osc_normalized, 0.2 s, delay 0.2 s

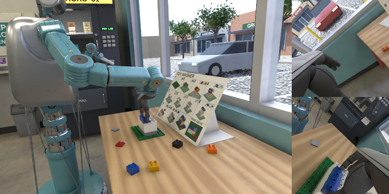R 381 -429 94, -2 1 -100, 16 99 0, 39, tips 15 8 124, 15 80 125, 7 45 62. L 396 104 243, 0 0 -100, -100 0 0, 96, tips 15 12 123, 21 -106 124, 4 -106 125. Base. Camera 24 -1159 385, 44 87 -24, 88 -47 -7

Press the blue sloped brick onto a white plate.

[0.003, 0.002, -0.024, 0.000, 0.000, 0.000, 0.49, -0.005, -0.009, 0.005, 0.000, 0.000, 0.000, 0.000, 0.000, 0.000, 0.000, 0.000, 0.000, 0.000, 0.000, 0.000, -1.00, 0.000, 0.000, 0.000, 0.000, 0.000, 0.000, 0.000, 0.000, 0.000, 0.000, 0.000, 0.000]
